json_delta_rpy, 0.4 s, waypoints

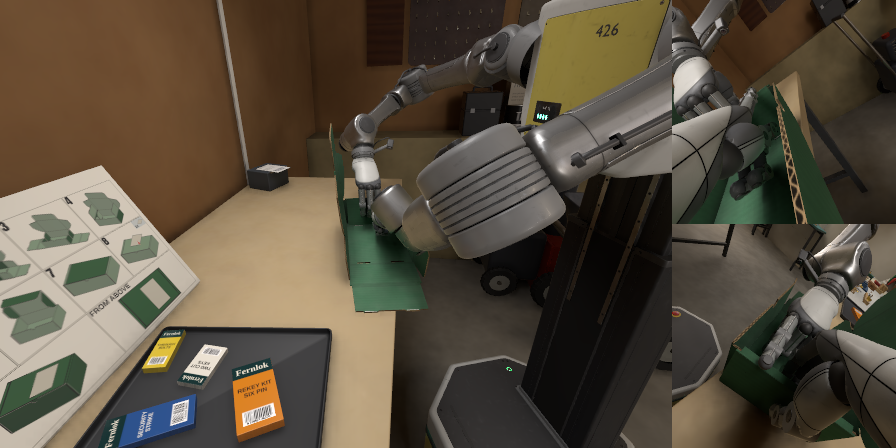R 404 -306 894, -1 -4 -100, 13 99 -4, 17, tips 16 36 132, 25 70 134, 7 69 134, -12 68 131. L 386 -207 848, -5 -30 -95, 15 94 -30, 0, tips 30 -104 101, 29 -172 73, 6 -37 82, -10 -34 77. Camera 636 527 1263, -14 -89 -43, -98 17 -4

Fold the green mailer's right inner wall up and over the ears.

{"right": {"position": {"x": 0.8, "y": 0.1, "z": -0.3}, "grip": 0.00, "thumb": {"thumb_x": 0.8, "thumb_y": 15.2, "thumb_z": -4.3}, "index": {"index_x": -1.7, "index_y": -8.7, "index_z": -1.3}, "middle": {"middle_x": -1.3, "middle_y": -4.4, "middle_z": -0.9}, "ring": {"ring_x": 0.0, "ring_y": -2.0, "ring_z": 0.0}}, "left": {"position": {"x": 1.1, "y": 2.3, "z": -13.4}, "rotation": {"roll": 4.4, "pitch": -1.1, "yaw": 0.1}, "thumb": {"thumb_x": -0.3, "thumb_y": 0.9, "thumb_z": 0.8}, "index": {"index_x": -0.2, "index_y": 17.6, "index_z": 31.9}, "middle": {"middle_x": 0.0, "middle_y": 0.0, "middle_z": -0.1}, "ring": {"ring_x": 0.5, "ring_y": -0.4, "ring_z": 0.4}}}
